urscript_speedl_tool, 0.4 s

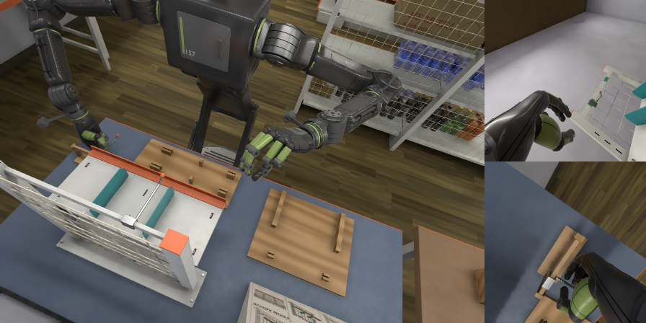R -399 787 531, 76 50 -42, -47 86 17, 5, tips 17 32 106, 18 62 108, 7 44 74, -10 40 66, -21 39 59. L 70 432 268, -57 48 -66, 60 80 6, 22, tips 15 -28 124, 24 -65 126, 6 -65 125, -10 -40 66, -21 -39 59. Base. Camera 1632, 9 83 56, 99 -11 0

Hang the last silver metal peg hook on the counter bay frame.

speedl(in_tool([0.001, 0.001, 0.009, 0.00, 0.00, 0.00]), a=5) # right
rq_move(240) # right
set_thumb([0.000, 0.000, 0.000]) # right
set_index([0.000, 0.000, 0.000]) # right
set_middle([0.000, 0.000, 0.000]) # right
set_ring([0.000, 0.000, 0.000]) # right
set_little([0.000, 0.000, 0.000]) # right
speedl(in_tool([0.000, 0.000, 0.000, 0.00, 0.00, 0.00]), a=5) # left
rq_move(197) # left
set_thumb([0.000, 0.000, 0.000]) # left
set_index([0.000, 0.000, 0.000]) # left
set_middle([0.000, 0.000, 0.000]) # left
set_ring([0.000, 0.000, 0.000]) # left
set_little([0.000, 0.000, 0.000]) # left
set_base([0.000, 0.000, 0.000])
